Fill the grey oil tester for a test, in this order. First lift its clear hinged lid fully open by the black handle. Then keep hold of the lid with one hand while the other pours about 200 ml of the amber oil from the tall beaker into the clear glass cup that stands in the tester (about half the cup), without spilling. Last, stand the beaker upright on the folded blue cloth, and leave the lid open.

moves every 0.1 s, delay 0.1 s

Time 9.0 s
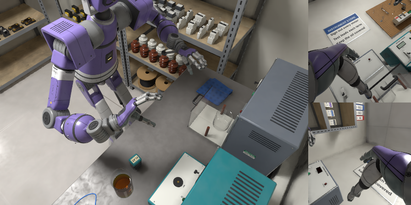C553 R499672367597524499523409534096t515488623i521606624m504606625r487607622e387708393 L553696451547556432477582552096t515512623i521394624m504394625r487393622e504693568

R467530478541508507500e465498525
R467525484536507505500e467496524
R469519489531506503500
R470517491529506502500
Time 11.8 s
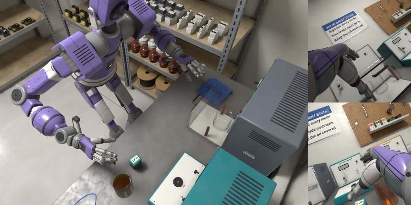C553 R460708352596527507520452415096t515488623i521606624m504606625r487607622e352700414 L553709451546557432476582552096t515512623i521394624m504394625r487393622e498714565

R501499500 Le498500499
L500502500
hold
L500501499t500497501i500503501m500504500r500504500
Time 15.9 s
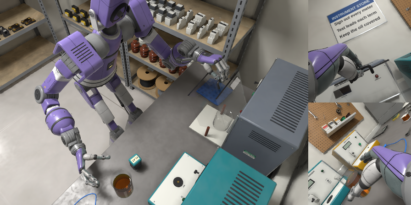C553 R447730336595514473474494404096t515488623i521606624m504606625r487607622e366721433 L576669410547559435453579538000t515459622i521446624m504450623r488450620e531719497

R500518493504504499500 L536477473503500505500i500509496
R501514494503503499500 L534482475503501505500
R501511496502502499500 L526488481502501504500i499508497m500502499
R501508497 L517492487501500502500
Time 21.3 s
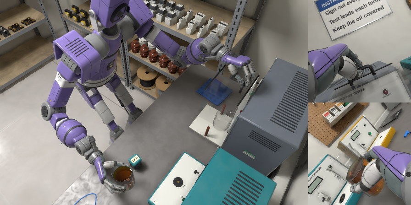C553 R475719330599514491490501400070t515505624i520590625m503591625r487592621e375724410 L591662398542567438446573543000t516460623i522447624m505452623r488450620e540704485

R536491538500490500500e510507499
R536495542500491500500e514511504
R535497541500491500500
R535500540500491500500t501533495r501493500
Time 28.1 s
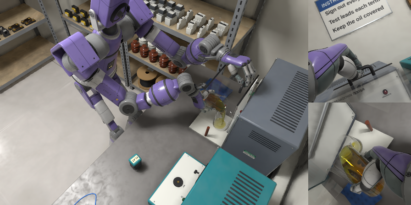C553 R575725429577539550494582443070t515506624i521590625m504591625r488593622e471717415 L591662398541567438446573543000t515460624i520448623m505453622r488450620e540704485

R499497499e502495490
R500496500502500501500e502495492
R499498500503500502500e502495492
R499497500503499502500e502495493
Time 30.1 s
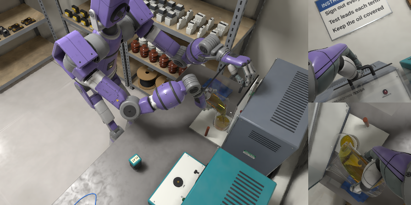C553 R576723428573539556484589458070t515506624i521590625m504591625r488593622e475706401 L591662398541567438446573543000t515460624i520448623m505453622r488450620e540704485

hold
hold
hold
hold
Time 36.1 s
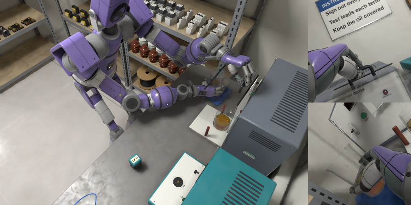C553 R589735467562514578578500438075t515502624i521592625m504593625r488594621e470719422 L591662398542567438447573543000t515462624i521446624m504451623r488448620e540704485

R494499492t500494500i500505500m500506500r500506500 L497493505t500505499i500494500m500492500r500492501
R490498485t500488500i500511500m500510500r500508500 L493487511t500512499i500486501m500482501r500491501
R483498476t500487499m500511500r500510500 L489481519t500514499i500486501m500483501r499487501
R477498471t500491499i500505500m500508500 L486480525i500491501m500486501r499490501
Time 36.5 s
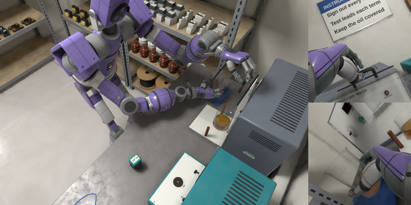C553 R584734461562514577578500438096t515491624i521603625m504603626r488603622e467720414 L588657403542567438447573543024t515473624i522434625m504435624r488438621e541702487

R473497466i500503499 L484484531t500503500m500495501
R474496467 L484489533m500500501r500497500
R479496473i500502499e477503475 L487494529t501497501
R485497483e483504487 L491497521
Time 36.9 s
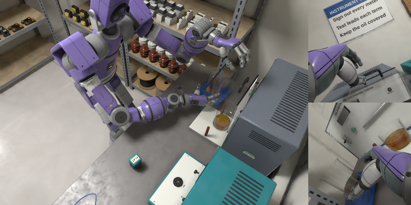C553 R574733448562514577578500437096t515487623i521606624m504606625r488607622e457721399 L582652415542566438447573542031t515476624i522431625m504431625r487431621e543702493

R492499491e490502494 L496499511
Re497501498
hold
hold
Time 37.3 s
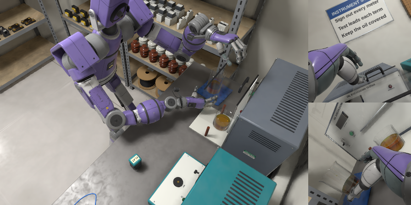C553 R572733446562514577578500438096t515487623i521606624m504606626r488607622e454722397 L581651418542567438446573543029t515475625i522431625m504431625r488431621e543703495

hold
hold
R501500500
hold
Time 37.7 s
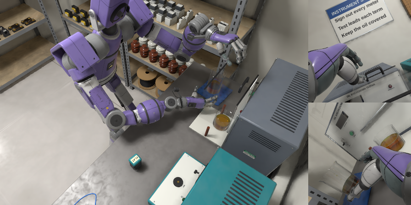C553 R572733446562514578578500438096t515487623i521606624m504606625r488607622e454722398 L581651418542567438446573543029t515475625i522431625m504431625r488431621e543703495

R501500500
hold
hold
hold
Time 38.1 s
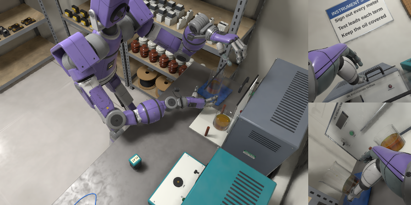C553 R572733446562514578578500438096t515487623i521606624m504606625r488607622e455722398 L581651418542567438446573543029t515475625i522431625m504431625r488431621e543703495

hold
hold
hold
hold
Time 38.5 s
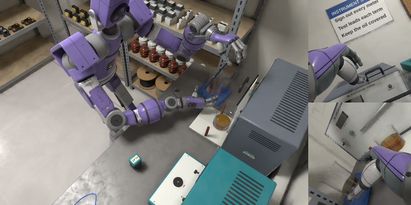C553 R572733446562514578578500438096t515487623i521606624m504606625r488607622e455722398 L581651418542567438447573543029t515475625i522431625m504431625r488431621e543703495

hold
hold
hold
hold
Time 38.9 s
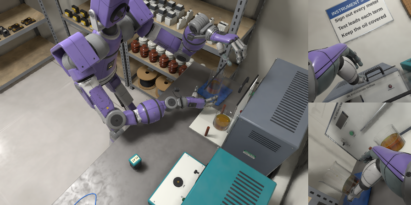C553 R572733446562514578578500438096t515487623i521606624m504606625r488607622e455722398 L581651418542567438447573543029t515475625i522431625m504431625r488431621e543703495

hold
hold
hold
hold
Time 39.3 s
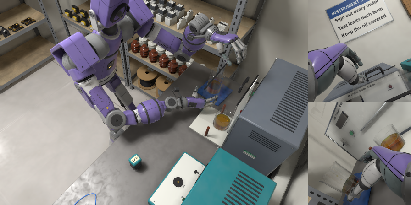C553 R572733446562514578578500438096t515487623i521606624m504606625r488607622e455722398 L581651418542567438447573543029t515475625i522431625m504431625r488431621e543703495

hold
hold
hold
hold
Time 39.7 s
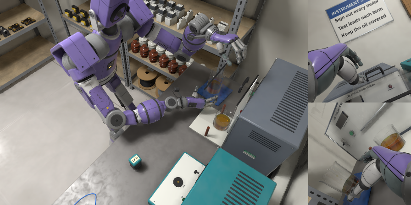C553 R572733446562514578578500438096t515487623i521606624m504606625r488607622e455722398 L581651418542567438447573543029t515475625i522431625m504431625r488431621e543703495

hold
hold
hold
hold
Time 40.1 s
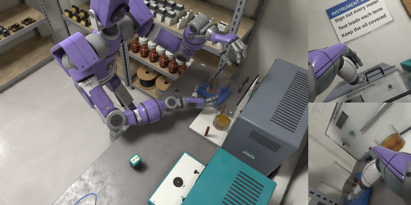C553 R572733446562514578578500438096t515487623i521606624m504606625r488607622e455722398 L581651418542567438447573543029t515475625i522431625m504431625r488431621e543703495

hold
hold
hold
hold
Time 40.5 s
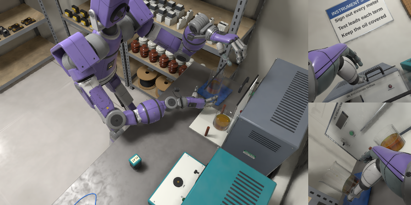C553 R572733446562514578578500438096t515487623i521606624m504606625r488607622e455722398 L581651418542567438447573543029t515475625i522431625m504431625r488431621e543703495

hold
hold
hold
hold
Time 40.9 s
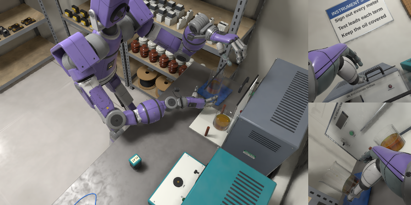C553 R572733446562514578578500438096t515487623i521606624m504606625r488607622e455722398 L581651418542567438447573543029t515475625i522431625m504431625r488431621e543703495

hold
hold
hold
hold
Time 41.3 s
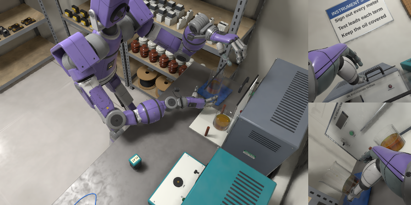C553 R572733446562514578578500438096t515487623i521606624m504606625r488607622e455722398 L581651418542567438447573543029t515475625i522431625m504431625r488431621e543703495

done
